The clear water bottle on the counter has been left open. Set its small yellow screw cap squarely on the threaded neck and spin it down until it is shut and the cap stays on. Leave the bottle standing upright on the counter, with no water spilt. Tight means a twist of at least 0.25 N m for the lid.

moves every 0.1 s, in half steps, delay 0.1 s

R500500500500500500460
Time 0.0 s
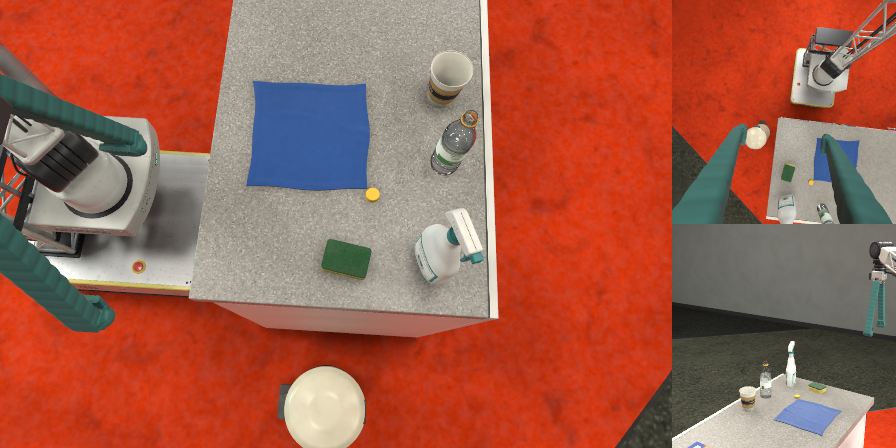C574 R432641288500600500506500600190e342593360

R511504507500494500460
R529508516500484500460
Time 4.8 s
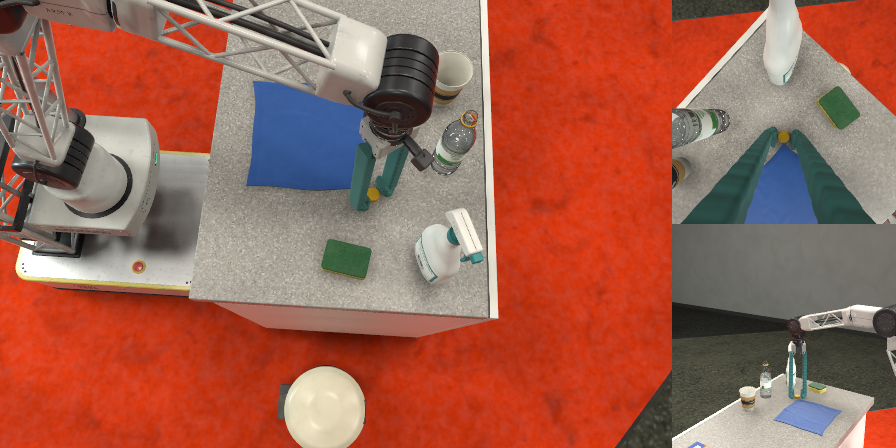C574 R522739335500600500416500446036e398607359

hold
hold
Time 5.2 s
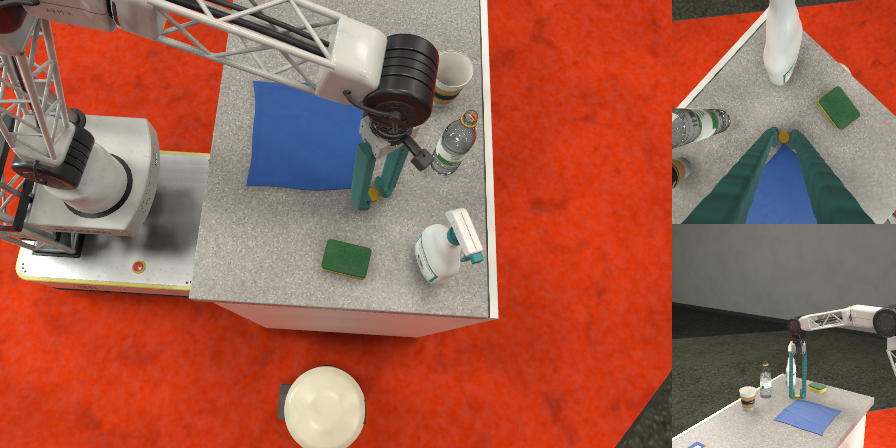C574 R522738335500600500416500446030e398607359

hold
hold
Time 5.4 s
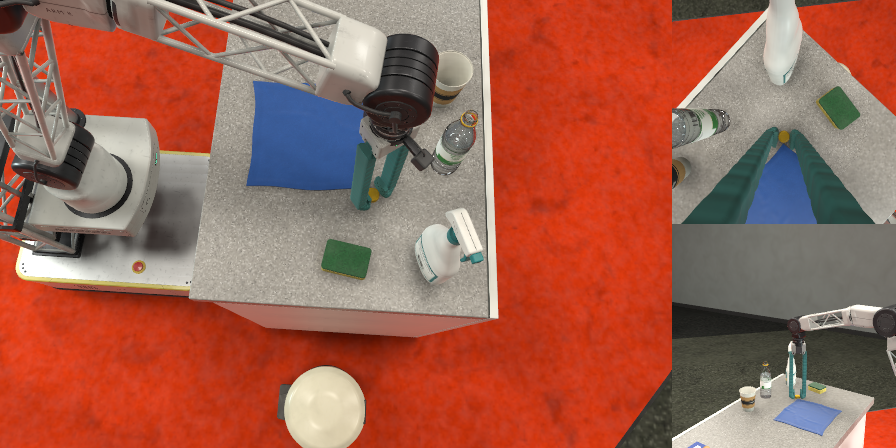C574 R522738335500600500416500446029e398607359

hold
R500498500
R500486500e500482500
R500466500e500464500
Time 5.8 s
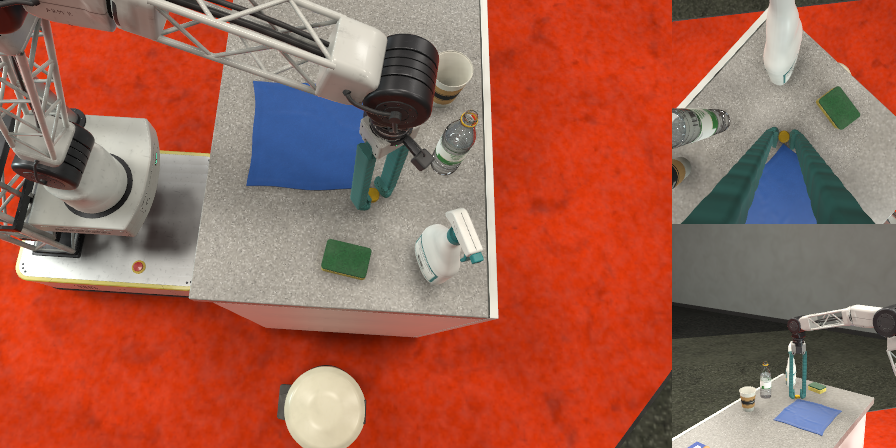C574 R522738335500600500416500446029e398606359

R500450500e500454500
R500448500e498456499
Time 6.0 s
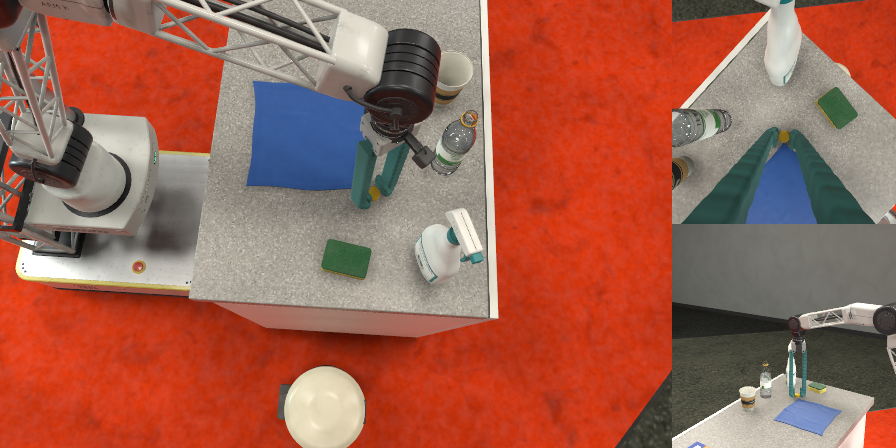C574 R522733335500600500416500446029e398601359

R500450500e500458500
R500460500e500458500
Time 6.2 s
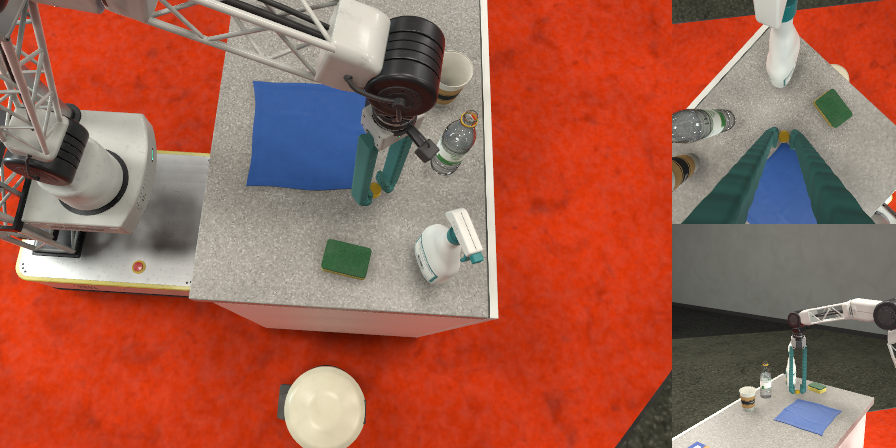C574 R522728335500600500416500446029e398597359

R500472500e502460499
hold
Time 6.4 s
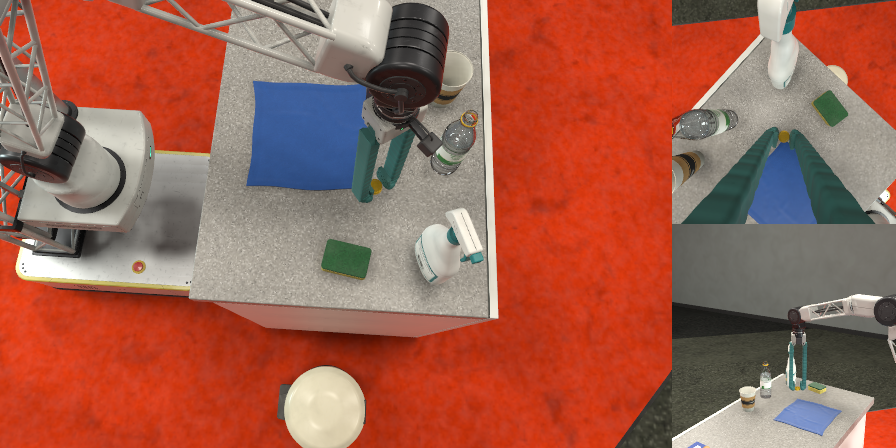C574 R522724335500600500416500446029e398592359

hold
hold
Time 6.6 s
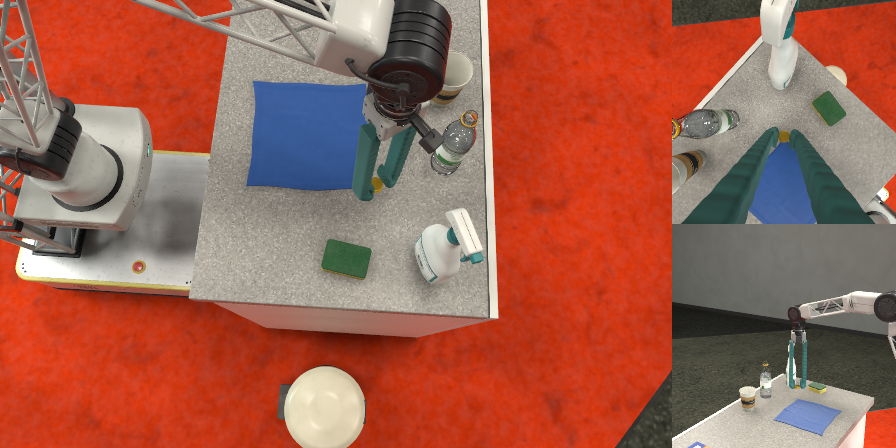C574 R522723335500600500416500446029e398592359

hold
hold
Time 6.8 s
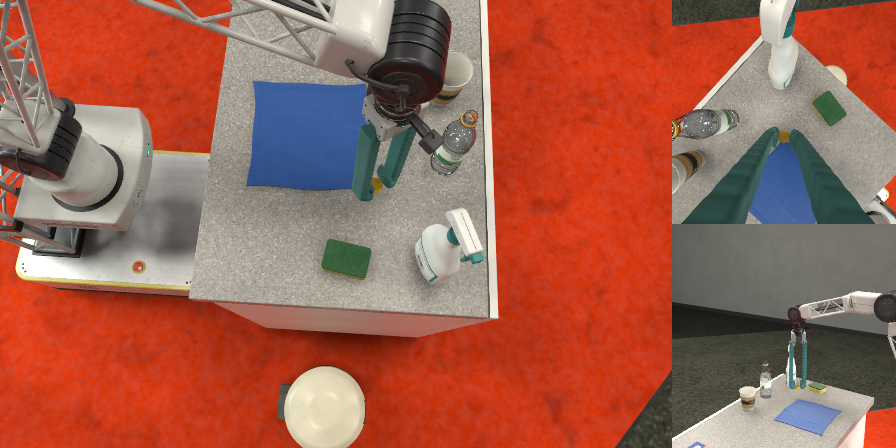C574 R522723335500600500416500446029e398592359

R500484500
R500464500500498500500
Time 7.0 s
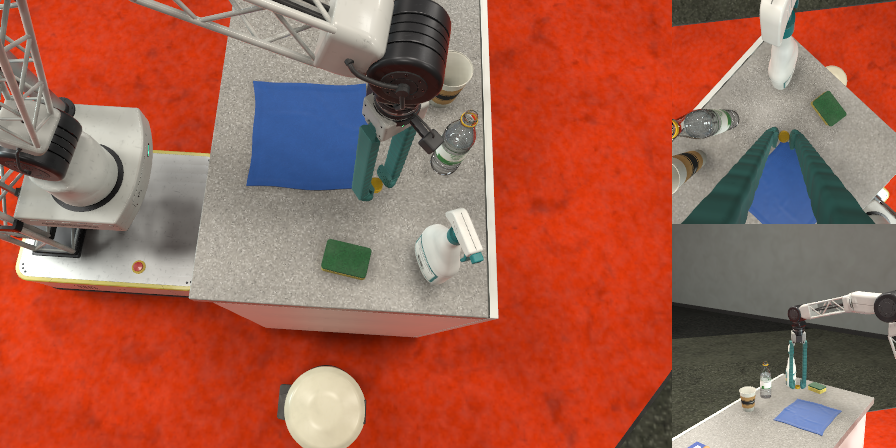C574 R522723335500600500416500446029e398592359

R501440502500492500500
R505424503500486500500
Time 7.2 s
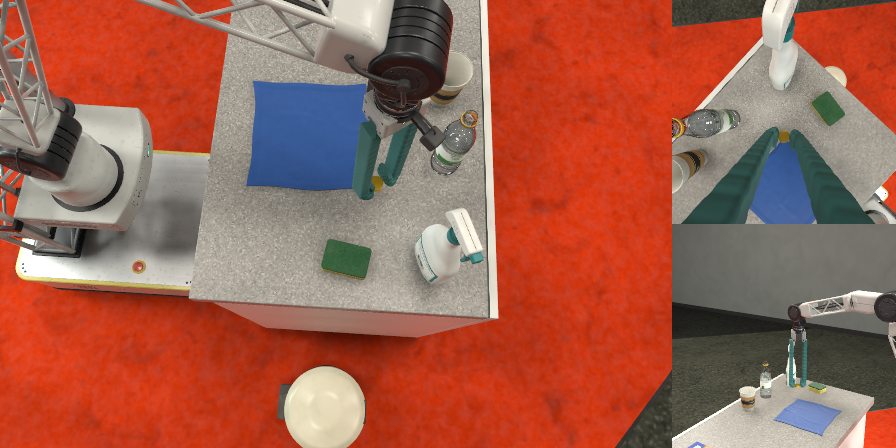C574 R522718335500600500416500445029e397591359

R511408505499480502500
R518400509499476502500
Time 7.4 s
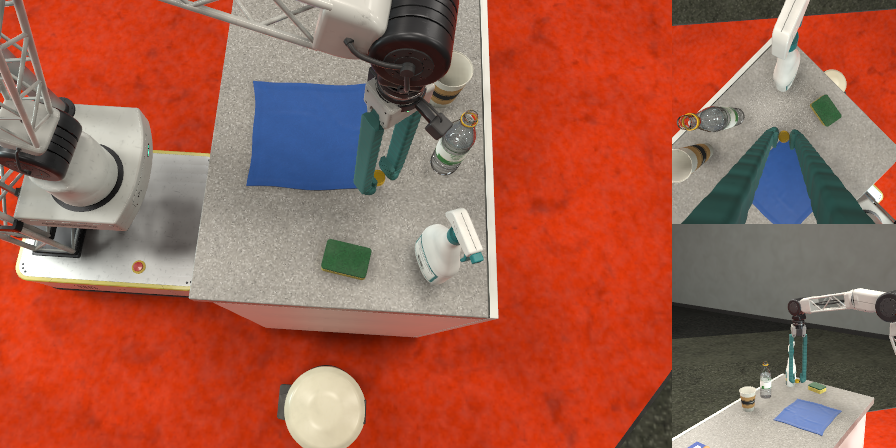C574 R523709336501600500420500440029e396591359

R531398515501474502500
R540402521502472501500
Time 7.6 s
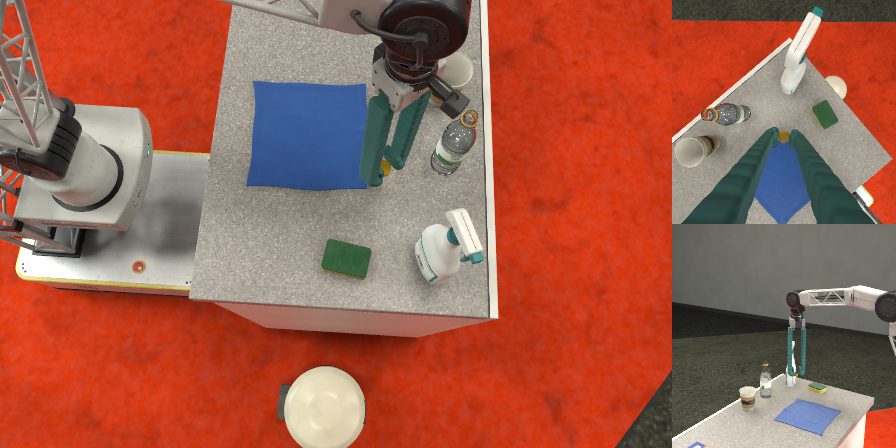C574 R525698337500600499426500433029e399592360

R554416529502472501500
R567428537499472502500
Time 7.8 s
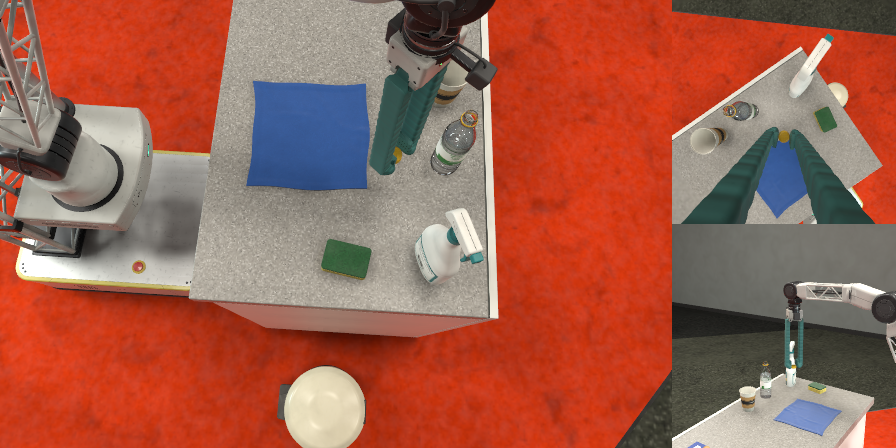C574 R530687340501600500433500425029e405595360

R582452543499472502500
R587474546502472501500
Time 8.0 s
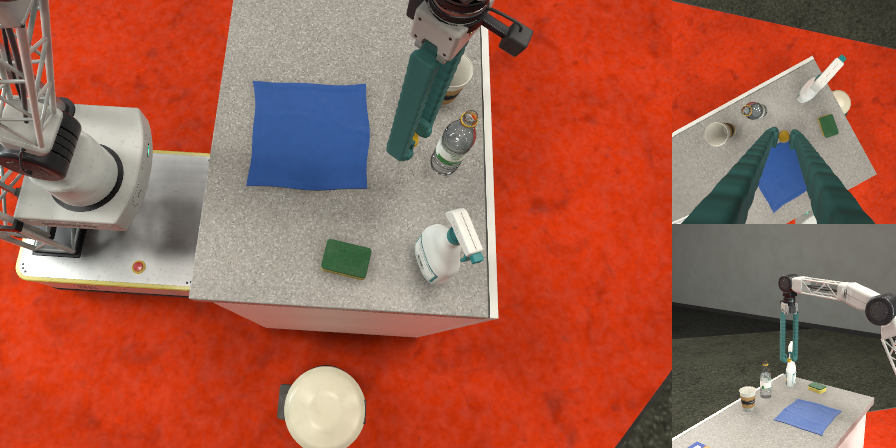C574 R538680344500600499441499419029e415600361

R586492544502476501500
R575502537502480501500
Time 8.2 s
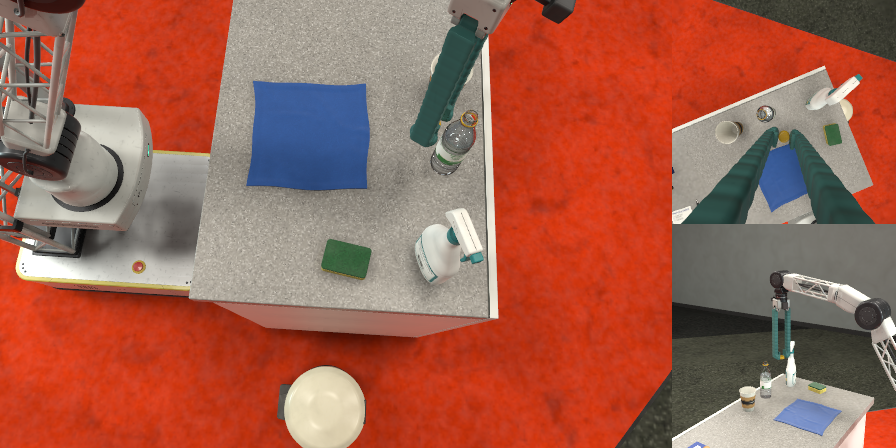C574 R547678349500600499450499413029e426607362

R561510529502484501500
R546510523502488499500
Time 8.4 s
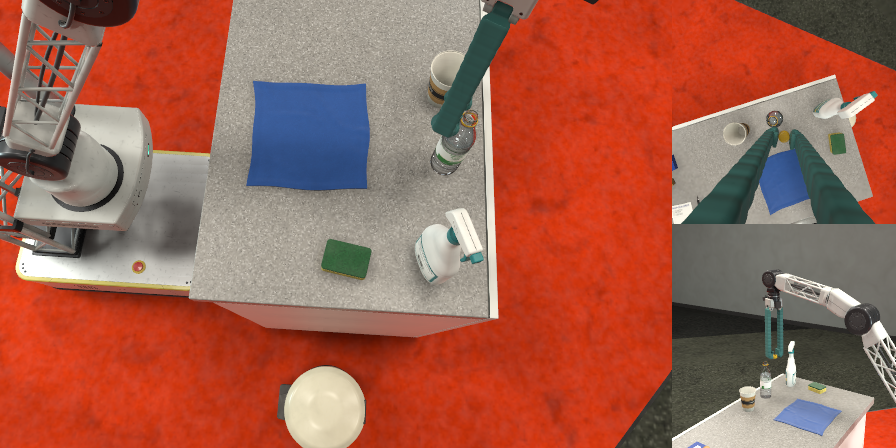C574 R554678353499600500456499410029e434613363

R531510515
R518506509
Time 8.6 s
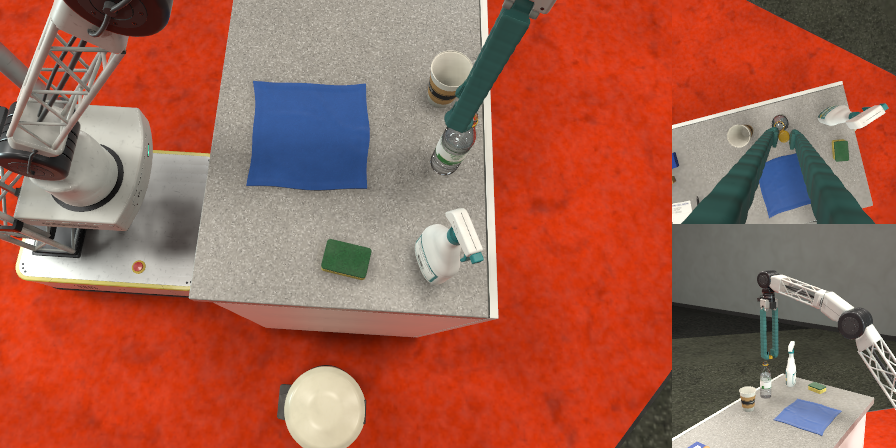C574 R559679355500600500459500409029e438616364

R509502505
hold
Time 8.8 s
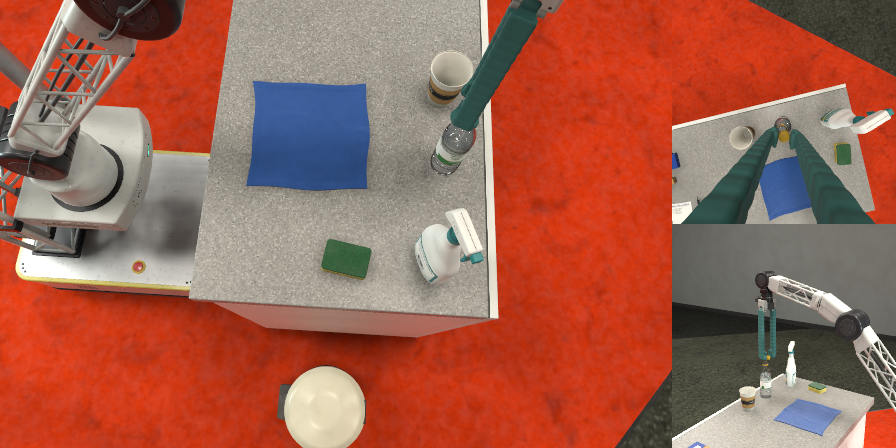C574 R560680355500600500459500409029e439617364

hold
hold
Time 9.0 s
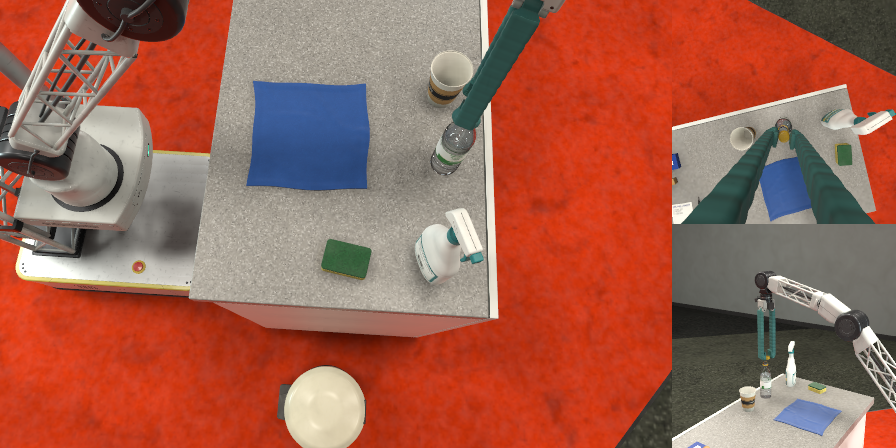C574 R561680356500600500459500409029e439617364

R506510500
R513518499
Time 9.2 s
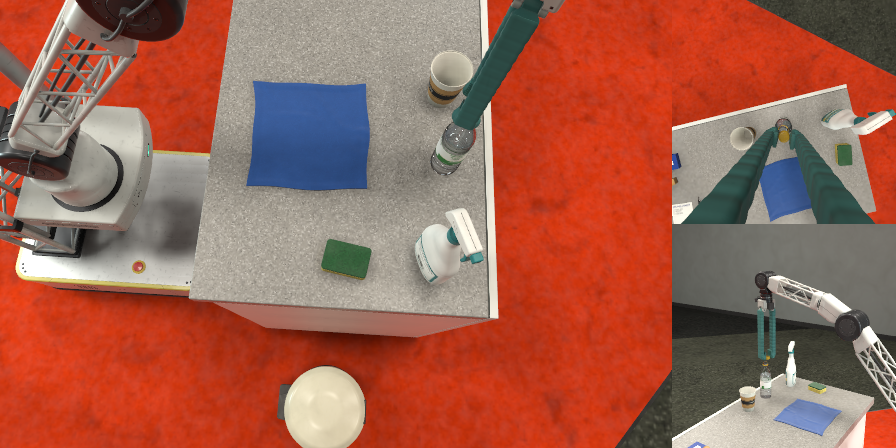C574 R561680356500600501459500409029e440617364

R513522499
R507518498
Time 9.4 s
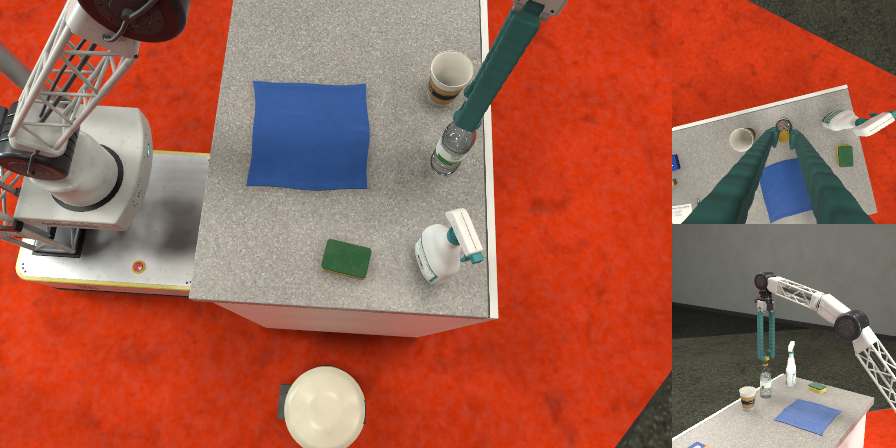C574 R562682355500600501459500409029e441618364

R502512499
R502506501
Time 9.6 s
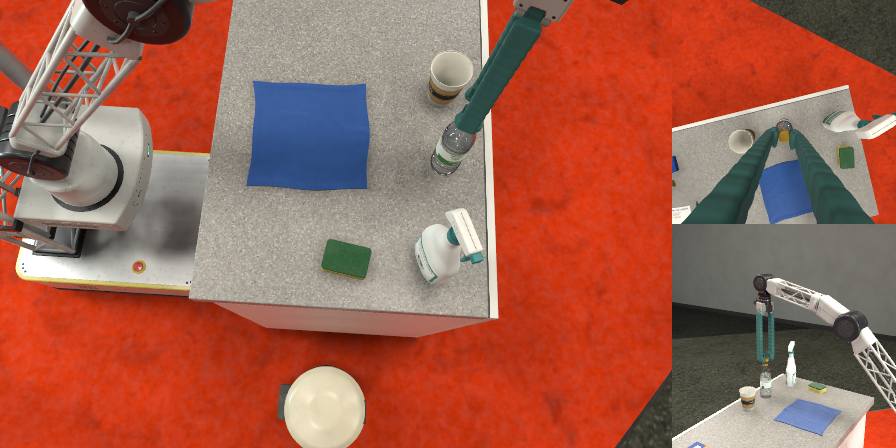C574 R563684355500600501459500409029e441618364

R500502500
hold
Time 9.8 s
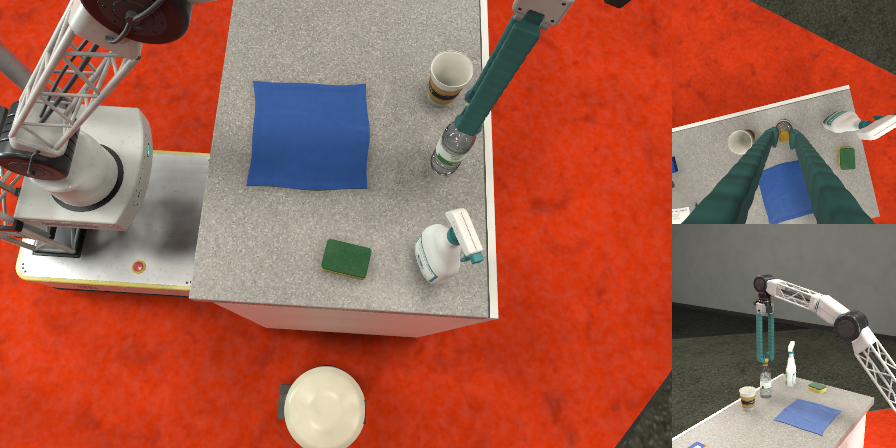C574 R563685355500600501459500409029e440618364

hold
hold
